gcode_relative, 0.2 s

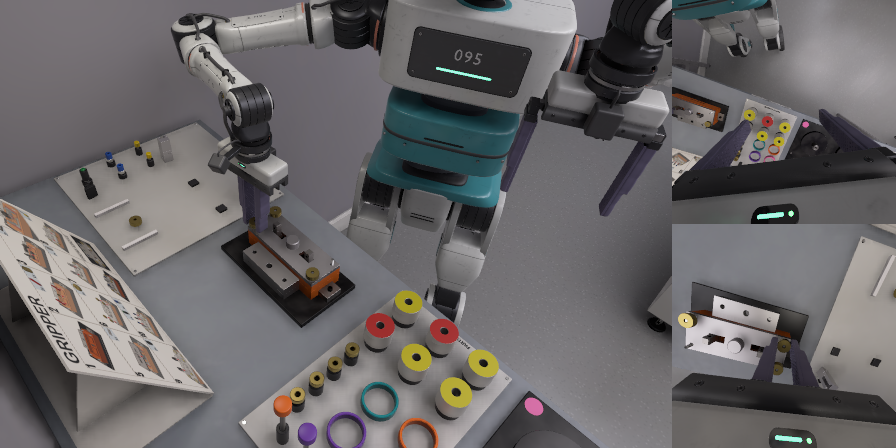R 389 -313 927, 0 0 -100, -37 -93 0, 23. L 407 167 1174, 0 0 -100, 0 100 0, 128. Base. Camera 1012 -13 1613, -69 -15 -71, -29 95 8

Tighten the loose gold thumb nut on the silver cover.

T1 G91 G1 X0.0 Y0.0 Z0.0 A0.0 B0.0 C-23.6 S16.2
